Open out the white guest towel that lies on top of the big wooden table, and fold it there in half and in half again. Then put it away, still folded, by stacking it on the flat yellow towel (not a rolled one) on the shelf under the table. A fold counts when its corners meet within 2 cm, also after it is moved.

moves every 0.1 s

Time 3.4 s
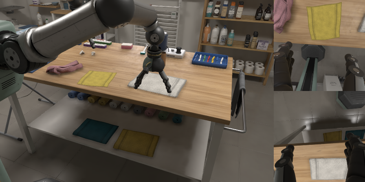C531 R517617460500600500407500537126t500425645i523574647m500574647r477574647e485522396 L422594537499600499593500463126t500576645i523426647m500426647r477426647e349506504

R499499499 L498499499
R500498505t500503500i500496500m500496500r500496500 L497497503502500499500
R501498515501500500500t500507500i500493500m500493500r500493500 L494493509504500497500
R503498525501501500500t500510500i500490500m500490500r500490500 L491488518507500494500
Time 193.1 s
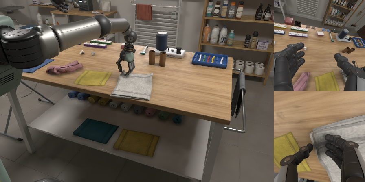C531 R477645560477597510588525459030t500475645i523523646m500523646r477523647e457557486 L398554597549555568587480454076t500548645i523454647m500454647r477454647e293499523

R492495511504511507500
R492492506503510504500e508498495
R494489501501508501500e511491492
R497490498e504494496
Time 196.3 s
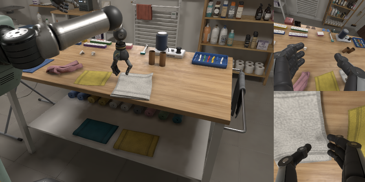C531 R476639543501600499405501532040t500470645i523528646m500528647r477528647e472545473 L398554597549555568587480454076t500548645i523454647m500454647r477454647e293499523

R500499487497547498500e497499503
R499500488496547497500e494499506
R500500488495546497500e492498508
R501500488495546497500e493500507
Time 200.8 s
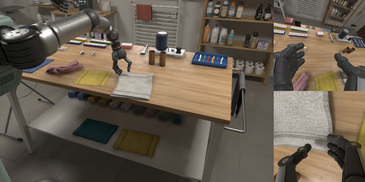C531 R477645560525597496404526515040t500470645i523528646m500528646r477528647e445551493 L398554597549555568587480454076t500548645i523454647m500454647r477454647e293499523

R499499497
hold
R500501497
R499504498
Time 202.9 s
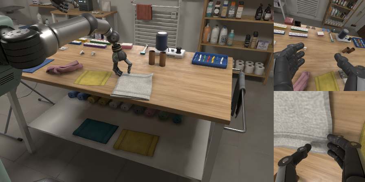C531 R477648562525597496404525515039t500470645i523528647m500528647r477528647e442557494 L398554597549555568587480454076t500548645i523454647m500454647r477454647e293499523

R501500502
R501500503
R501500503
R499499501
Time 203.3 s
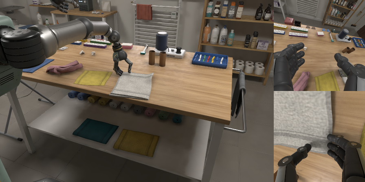C531 R478649564525597496404525515039t500470645i523528646m500528647r477528647e436562496 L398554597549555568587480454076t500548645i523454647m500454647r477454647e293499523

R499499499m500502500
hold
hold
R499496496501501499500e496506501
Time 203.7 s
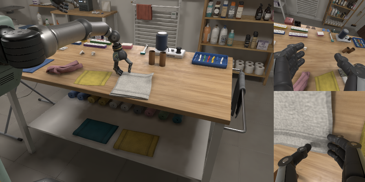C531 R478649564525597496404525515040t500470645i523528646m500528646r477528647e435562497 L398554597549555568587480454076t500548645i523454647m500454647r477454647e293499523

R498493496501503499500e497501501
R495493497m500500501e497498501
R492494498500501500500m500499500e497496501
R488499496e500496501
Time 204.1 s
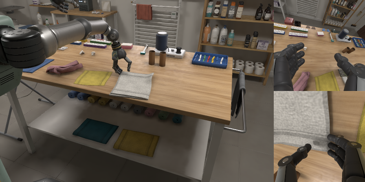C531 R476646565525597496405526518041t500470645i523528647m500529647r477528647e434561497 L398554597549555568587480454076t500548645i523454647m500454647r477454647e293499523

R488501495e503495500
R492503495e501500500
R497504496e498504501
R499503496e497506501
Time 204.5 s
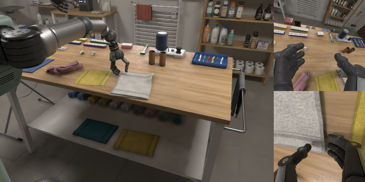C531 R473648564525597496405526518040t500470645i523528647m500528647r477528647e435560497 L398554597549555568587480454076t500548645i523454647m500454647r477454647e293499523

Re497505501
Re497504501
hold
hold
hold
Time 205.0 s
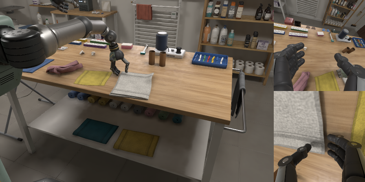C531 R473648564525597496405526518040t500470645i523528647m500528647r477528647e435560497 L398554597549555568587480454076t500548645i523454647m500454647r477454647e293499523

R499499495
R499499494
hold
R500499496
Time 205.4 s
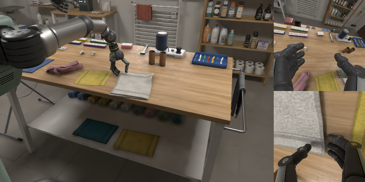C531 R473648564525597496405526518040t500470645i523528647m500528647r477528647e437559496 L398554597549555568587480454076t500548645i523454647m500454647r477454647e293499523

hold
hold
R500499496500500502500
R501499496501500506500
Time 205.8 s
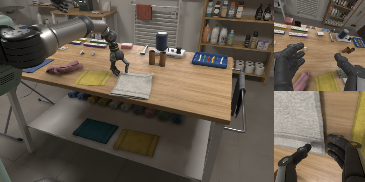C531 R473648564524597496405525517040t500470645i523528647m500528647r477528647e437559496 L398554597549555568587480454076t500548645i523454647m500454647r477454647e293499523

R502500496502500509500
R503500495502500510500e509502497
R502501495501500508500
R500502496501500504500
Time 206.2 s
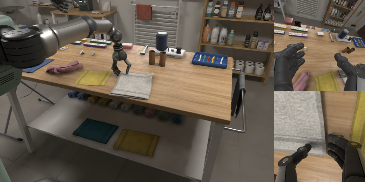C531 R475649563511599498402512518040t500470645i523528647m500528647r477528647e440559495 L398554597549555568587480454076t500548645i523454647m500454647r477454647e293499523

R498503497
R499503497
R499503497
R499503497
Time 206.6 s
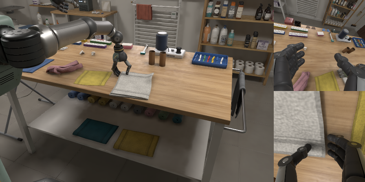C531 R474650563510599498402511518040t500470645i523528647m500528646r477528647e441561495 L398554597549555568587480454076t500548645i523454647m500454647r477454647e293499523

R499499497
hold
hold
R499499496
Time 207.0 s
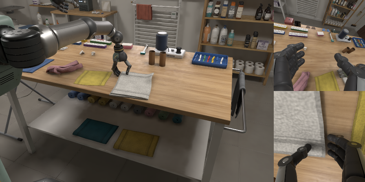C531 R474650563510599498402511518040t500470645i523528647m500528646r477528647e440561495 L398554597549555568587480454076t500548645i523454647m500454647r477454647e293499523

hold
hold
R500499497t500502500i500498500m500498500r500497500
R501499496t500505500i500495500m500495500r500495500
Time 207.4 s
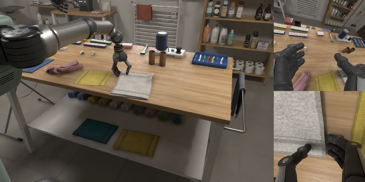C531 R475650563511599498402511518039t500471645i523528647m500528646r477528647e441560495 L398554597549555568587480454076t500548645i523454647m500454647r477454647e293499523

R502499496r500495500
R502499496t500504500i500495500m500495500r500495500
R502499496501500503500t500504500i500495500m500495500r500495500
R502498496503500507500t500504500i500495500m500495500r500495500
